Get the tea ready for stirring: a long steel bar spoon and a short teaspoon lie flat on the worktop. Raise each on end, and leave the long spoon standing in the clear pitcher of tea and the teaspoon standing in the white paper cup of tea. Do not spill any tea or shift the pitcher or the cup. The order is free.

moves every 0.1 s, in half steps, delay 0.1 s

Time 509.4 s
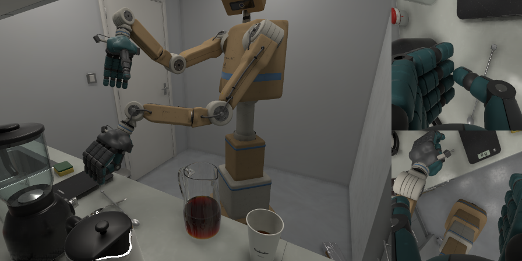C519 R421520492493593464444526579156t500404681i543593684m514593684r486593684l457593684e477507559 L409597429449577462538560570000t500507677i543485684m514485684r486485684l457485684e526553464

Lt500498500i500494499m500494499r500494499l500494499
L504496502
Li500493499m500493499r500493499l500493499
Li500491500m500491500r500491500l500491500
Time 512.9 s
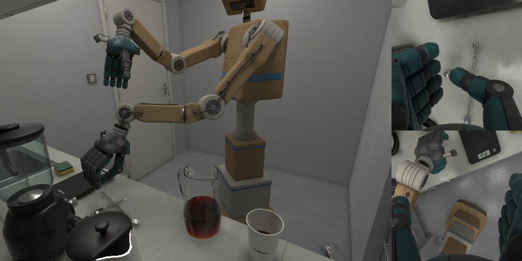C519 R421520492493593464444526579156t500404681i543593684m514593684r486593684l457593684e477507559 L409608434464589472558545568014t500502675i543462683m514462683r486462683l457462683e516544464

L510550523502502498500
L508542517
L505530511
L505520509
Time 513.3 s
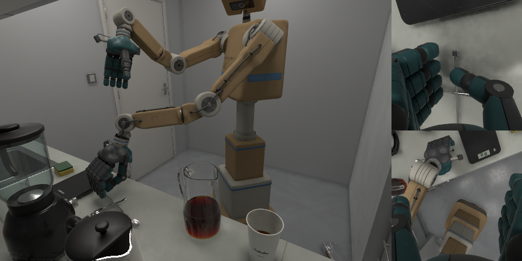C519 R421520492493593464444526579156t500404681i543593684m514593684r486593684l457593684e477507559 L410619437466590474561542567014t500502675i543462683m514462683r486462683l457462683e514544466

L506514505
L504506500
L502500498
L502496498
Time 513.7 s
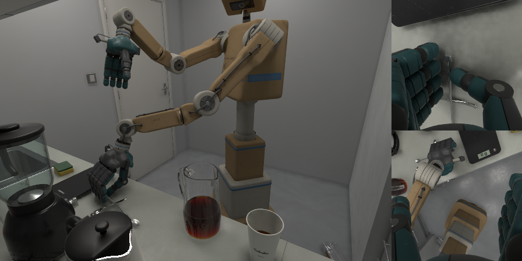C519 R421520492493593464444526579156t500404681i543593684m514593684r486593684l457593684e477507559 L410623438466590474561542567014t500502675i543462683m514462683r486462683l457462683e513543467

hold
hold
hold
hold
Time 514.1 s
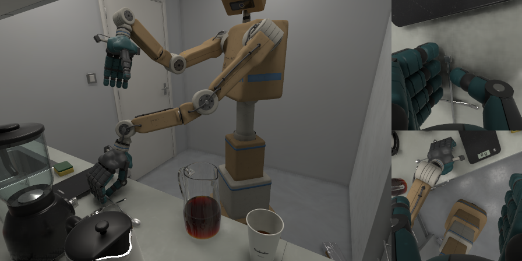C519 R421520492493593464444526579156t500404681i543593684m514593684r486593684l457593684e477507559 L409623437466590474561542567014t500502675i543462683m514462683r486462683l457462683e513542467

hold
hold
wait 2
Li500508501m500508501r500508501l500508501
Li500507501m500507501r500507501l500507501
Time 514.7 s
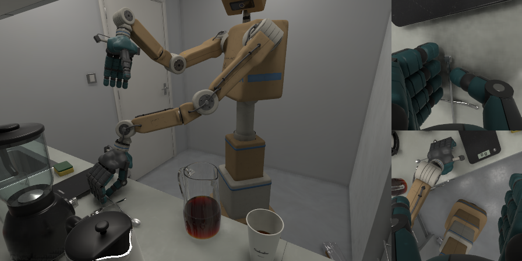C519 R421520492493593464444526579156t500404681i543593684m514593684r486593684l457593684e477507559 L409623437466590474561542567014t500502675i543462683m514462683r486462683l457462683e513542467

Li500507501m500507501r500507501l500507501
Li500509500m500509500r500509500l500509500
Li500509500m500509500r500509500l500509500
Li500509499m500509499r500509499l500509499
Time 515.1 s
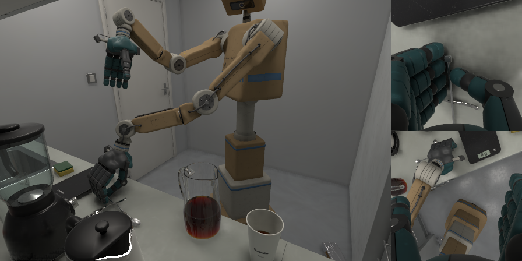C519 R421520492493593464444526579156t500404681i543593684m514593684r486593684l457593684e477507559 L409623437466590474561542567005t500502675i543471684m514471684r486471684l457471684e513542467

Li500510499m500510499r500510499l500510499
Lt500499499i500511498m500511498r500511498l500511498
Lt500497498i500511497m500511497r500511497l500511497
Lt500495497i500511496m500511496r500511496l500511496
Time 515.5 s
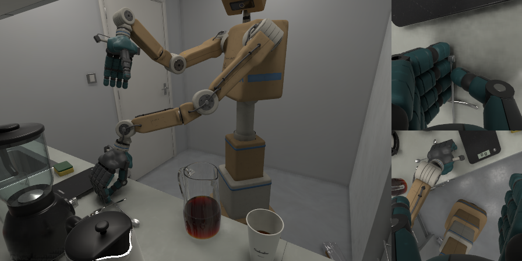C519 R421520492493593464444526579156t500404681i543593684m514593684r486593684l457593684e477507559 L409623437466590474560542567000t500505675i543481684m514481684r486481684l457481684e513542467

Lt500491496i500509496m500509496r500509496l500509496
Lt500488495i500506497m500506497r500506497l500506497
hold
L508494505
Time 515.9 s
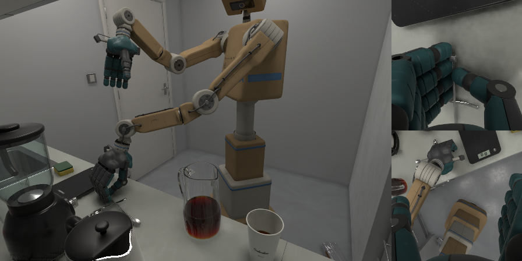C519 R421520492493593464444526579156t500404681i543593684m514593684r486593684l457593684e477507559 L409623437466590474560542567000t500505675i543482683m514482684r486482683l457482683e513542467

L506492503
L506488503
L506484503
L506484505
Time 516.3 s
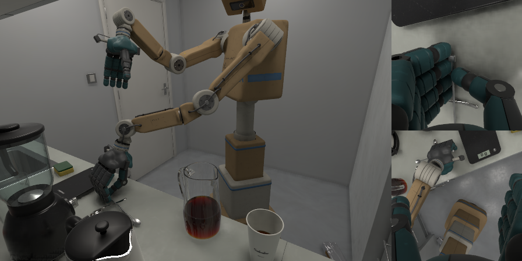C519 R421520492493593464444526579156t500404681i543593684m514593684r486593684l457593684e477507559 L409623437466590474561542568000t500504675i543481684m514481684r486481684l457481684e513542466

L504482504
L504482504
L504484502
L506488503
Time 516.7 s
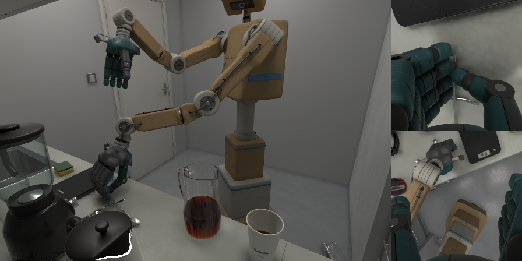C519 R421520492493593464444526579156t500404681i543593684m514593684r486593684l457593684e477507559 L409620437466590474560542568000t500505676i543481683m514481683r486481683l457481683e514543466

hold
hold
hold
L502490502498498502500
L500488500497496506500
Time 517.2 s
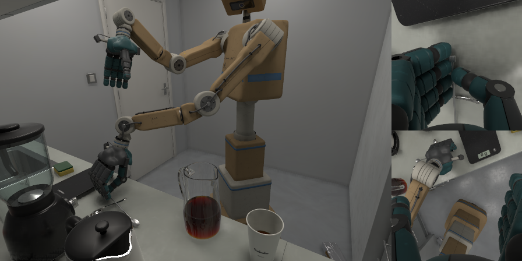C519 R421520492493593464444526579156t500404681i543593684m514593684r486593684l457593684e477507559 L409620437466590474560542568000t500505676i543481683m514481683r486481683l457482683e514543466

L500488498497496508500t500496498i500499500m500499500r500499500l500499500
L501486494497494512500t500494496i500498500m500498500r500498500l500498500
L499482494494492516500t500491495i500498500m500498500r500498500l500498500
L497478492494490518500t500490494
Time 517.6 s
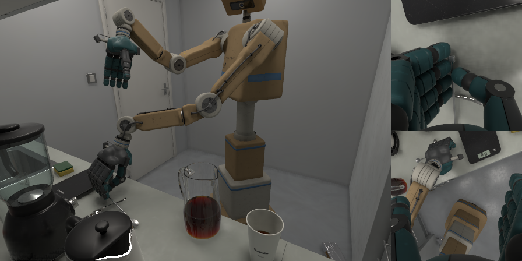C519 R421520492493593464444526579156t500404681i543593684m514593684r486593684l457593684e477507559 L408618436462588471555547569000t500504675i543479684m514479684r486479684l457479684e516545466

L497476490494488522500t500490495i500502500m500502500r500502500l500502500
L497472488494488523500i500505499m500505499r500505499l500505499
L499470488494488523500t500499500
L499468486492486525500t500505503i500501500m500501500r500501500l500501500
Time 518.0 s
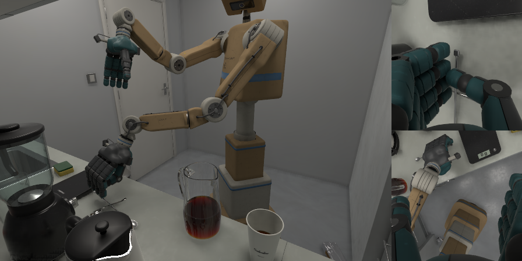C519 R421520492493593464444526579156t500404681i543593684m514593684r486593684l457593684e477507559 L407613433452580464542557571000t500496671i543480684m514480684r486480684l457480684e522551467

L501476490492488521500t500506503
L500486498t500505503
Lt500504502
L504496502500500500500t500497498i500493500m500493500r500493500l500493500
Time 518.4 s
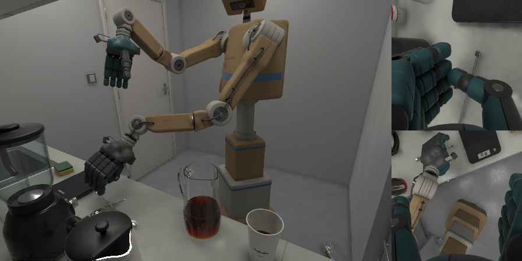C519 R421520492493593464444526579156t500404681i543593684m514593684r486593684l457593684e477507559 L406609430445571457528564571000t500499673i543481684m514481684r486481684l457481684e526554469

Lt500489492
Li500492499m500492499r500492499l500492499
Li500492500m500492500r500492500l500492500
Li500491500m500491500r500491500l500491500
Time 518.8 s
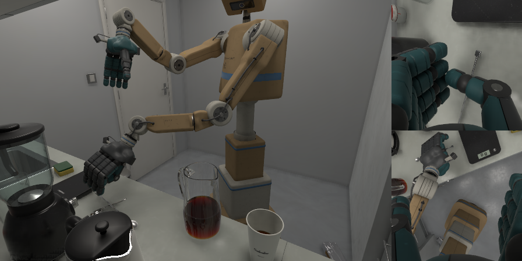C519 R421520492493593464444526579156t500404681i543593684m514593684r486593684l457593684e477507559 L406609430445572457528564572000t500494669i543474683m514474683r486474683l457474683e526554469

Li500490500m500490500r500490500l500490500
Li500490500m500490500r500490500l500490500
Li500492500m500492500r500492500l500492500
hold
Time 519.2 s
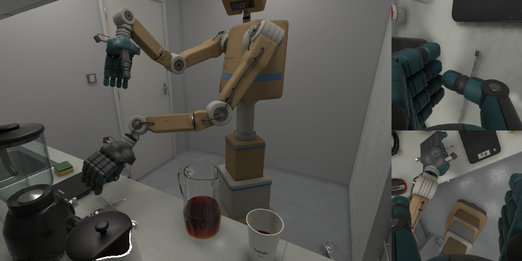C519 R421520492493593464444526579156t500404681i543593684m514593684r486593684l457593684e477507559 L406609430445572457528564571001t500490666i543463683m514463683r486463683l457463683e526554469

hold
hold
L504496504503504492500
L503498506504508482500
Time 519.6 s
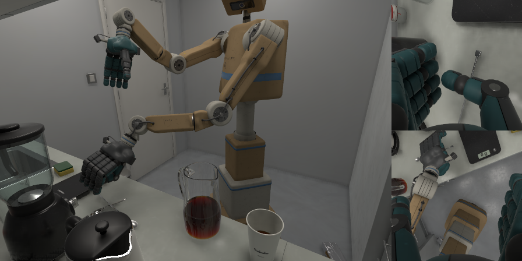C519 R421520492493593464444526579156t500404681i543593684m514593684r486593684l457593684e477507559 L406609430445572458529564572006t500490666i543459683m514459683r486459683l457459683e526554469

L503502508506510477500
L505508513509512473500
L506512517509512473500
L508518519507512473500
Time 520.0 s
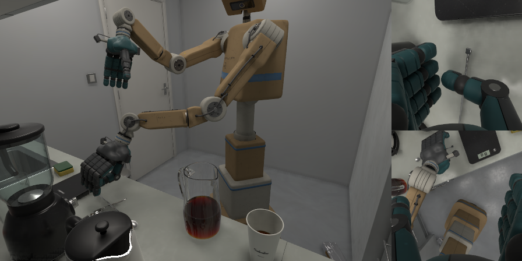C519 R421520492493593464444526579156t500404681i543593684m514593684r486593684l457593684e477507559 L406612432456583465545554571006t500490666i543458683m514458683r486458683l457458683e520549466

L510528521506508480500
L512532519503504490500
L513530515502502496500
L509518509
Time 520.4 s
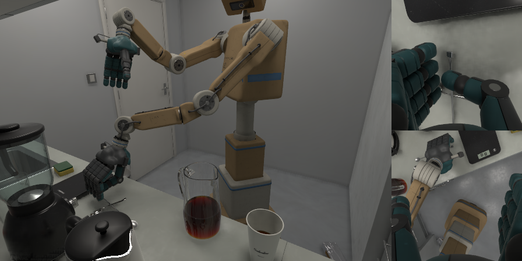C519 R421520492493593464444526579156t500404681i543593684m514593684r486593684l457593684e477507559 L408620436465589471555545570006t500490666i543458683m514458683r486458683l457458683e513542467

L508512505
L506510505
L504504500
L502498498
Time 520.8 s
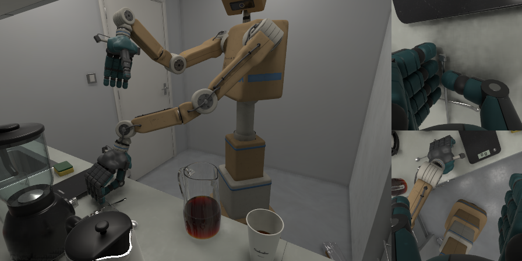C519 R421520492493593464444526579156t500404681i543593684m514593684r486593684l457593684e477507559 L408624436465589471555545570006t500490666i543458683m514458683r486458683l457458683e511541467

hold
hold
hold
hold
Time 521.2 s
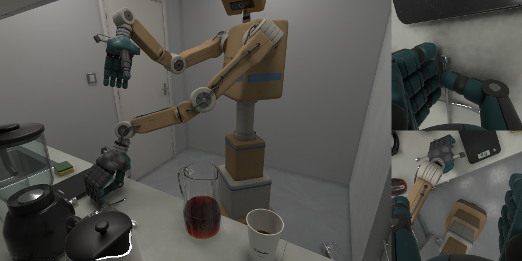C519 R421520492493593464444526579156t500404681i543593684m514593684r486593684l457593684e477507559 L407624435465589471555545570006t500490666i543458683m514458683r486458683l457458683e510540467

hold
hold
L510492505
hold
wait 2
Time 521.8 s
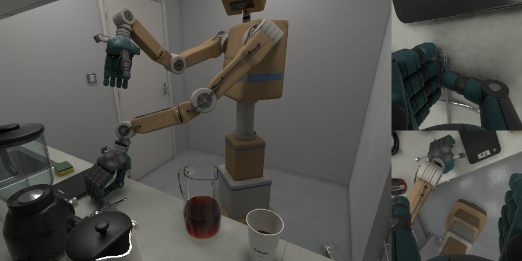C519 R421520492493593464444526579156t500404681i543593684m514593684r486593684l457593684e477507559 L407624435465589471555545570006t500490666i543458683m514458683r486458683l457458683e511540467

Li500509500m500509500r500509500l500509500
Li500509501m500509501r500509501l500509501
Li500509501m500509501r500509501l500509501
Li500509500m500509500r500509500l500509500
Li500508499m500508499r500508499l500508499
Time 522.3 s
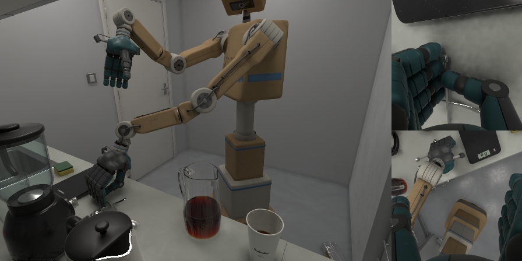C519 R421520492493593464444526579156t500404681i543593684m514593684r486593684l457593684e477507559 L407624435465589471555545570000t500490666i543467684m514467684r486467684l457467684e511540467

Li500509499m500509499r500509499l500509499
Lt500498499i500511498m500511498r500511498l500511498
Lt500496498i500512498m500512498r500512498l500512498
Lt500493497i500512497m500512497r500512497l500512497
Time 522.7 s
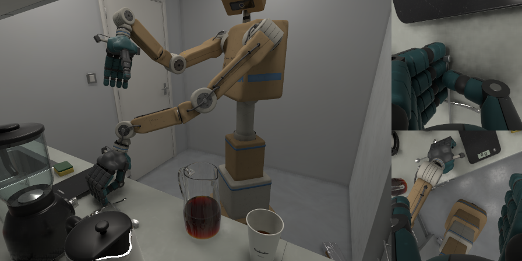C519 R421520492493593464444526579156t500404681i543593684m514593684r486593684l457593684e477507559 L407624435465589471555545570000t500492667i543473684m514473684r486473684l457473684e511540467

Lt500490494i500511496m500511496r500511496l500511496
Lt500487492i500509496m500509496r500509496l500509496
hold
hold
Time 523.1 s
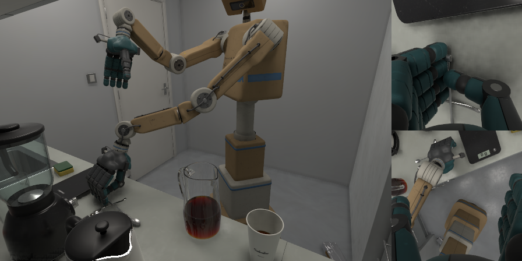C519 R421520492493593464444526579156t500404681i543593684m514593684r486593684l457593684e477507559 L407624435465589471555545570000t500492668i543475684m514475684r486475684l457475684e511540467

L504484500500498504500
L502476498497496508500
L501468494495494512500
L499466492494492516500
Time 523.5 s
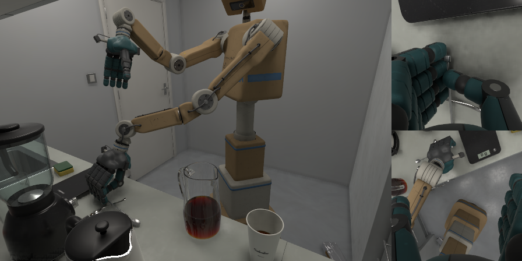C519 R421520492493593464444526579156t500404681i543593684m514593684r486593684l457593684e477507559 L407621435462587469552548571000t500492667i543474684m514474684r486474684l457474684e514544467

L495464489494490522500
L495466487492488525500
L497466486491486527500
L499466488491486527500
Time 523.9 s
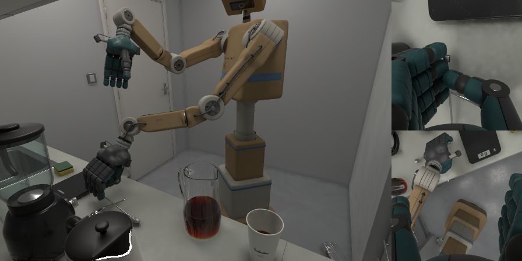C519 R421520492493593464444526579156t500404681i543593684m514593684r486593684l457593684e477507559 L405615432453580463539557572000t500492667i543474684m514474684r486474684l457474684e519549467

L501462488491488527500
L503458488491488527500
L505452486491486527500
L505444488491486527500
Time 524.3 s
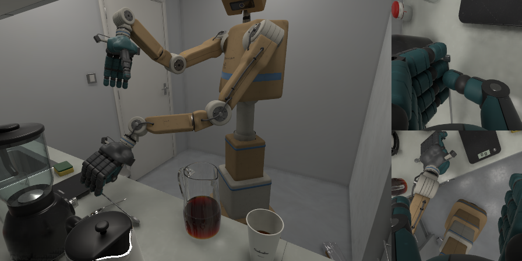C519 R421520492493593464444526579156t500404681i543593684m514593684r486593684l457593684e477507559 L405608428442567454519567572000t500492667i543474684m514474684r486474684l457474684e527555469

L507434489489486527500
L511428489489486527500
L515424489491486527500
L517420490491486527500
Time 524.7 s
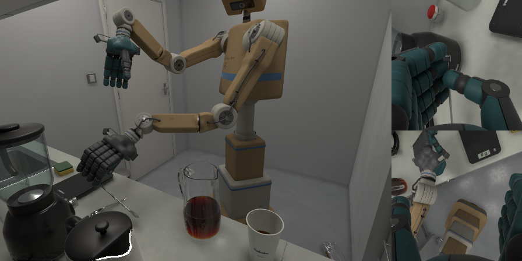C519 R421520492493593464444526579156t500404681i543593684m514593684r486593684l457593684e477507559 L406592424435549442495573568000t500492667i543474684m514474684r486474684l457474684e534560472

L521416490492486525500
L525414492492486525500
L527414495492486525500
L529418495492486523500
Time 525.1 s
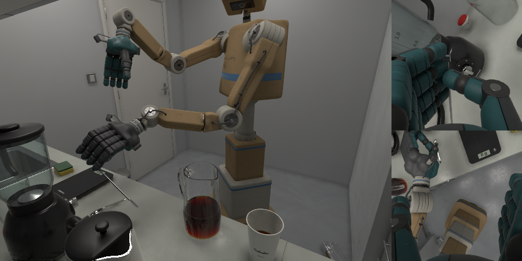C519 R421520492493593464444526579156t500404681i543593684m514593684r486593684l457593684e477507559 L411575422433533434474573563000t500492667i543474684m514474684r486474684l457474684e539563475

L531416495490486523500
L535416495492488521500
L539418496492490519500
L543418496492490519500
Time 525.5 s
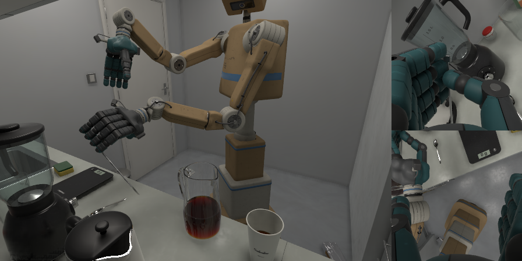C519 R421520492493593464444526579156t500404681i543593684m514593684r486593684l457593684e477507559 L418557420435519427457570557000t500492667i543474684m514474684r486474684l457474684e543565477

L544424498494490518500
L546424498495490514500
L550424499495494508500
L554426501
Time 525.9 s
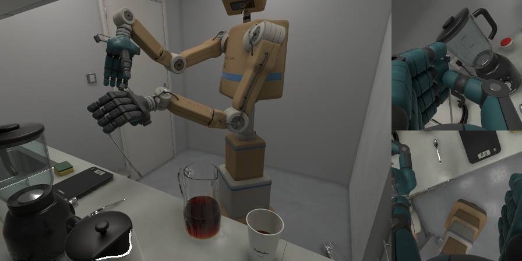C519 R421520492493593464444526579156t500404681i543593684m514593684r486593684l457593684e477507559 L426543419438510422446567552000t500492667i543474684m514474684r486474684l457474684e545566479

L562430500
L568438499
L574446499
L578458500
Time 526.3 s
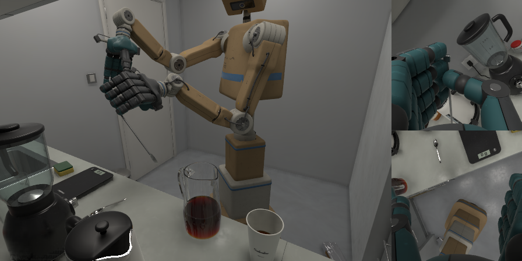C519 R421520492493593464444526579156t500404681i543593684m514593684r486593684l457593684e477507559 L439529418438508422445566551000t500492667i543474684m514474684r486474684l457474684e550568478

L582472500
L584484500500498500500
L574500499
L560512500
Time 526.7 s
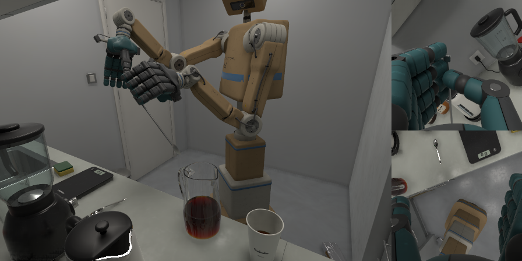C519 R421520492493593464444526579156t500404681i543593684m514593684r486593684l457593684e477507559 L459523417438508422444566551000t500492667i543474684m514474684r486474684l457474684e564571478

L540518502
L524516502
L512508503
hold
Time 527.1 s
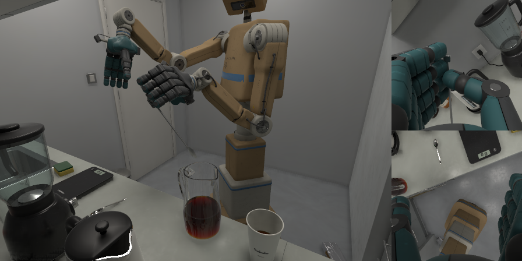C519 R421520492493593464444526579156t500404681i543593684m514593684r486593684l457593684e477506559 L466527417439508422444566551000t500492667i543474684m514474684r486474684l457474684e572572481

hold
hold
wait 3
L500498504
hold
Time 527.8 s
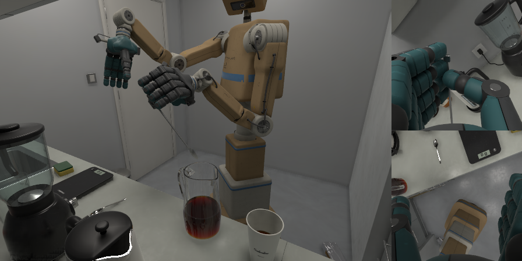C519 R421520492493593464444526579156t500404681i543593684m514593684r486593684l457593684e477507559 L467527417439508421444566550000t500492667i543474684m514474684r486474684l457474684e571572481

hold
hold
L515504489504500502500
L529512475507498507500
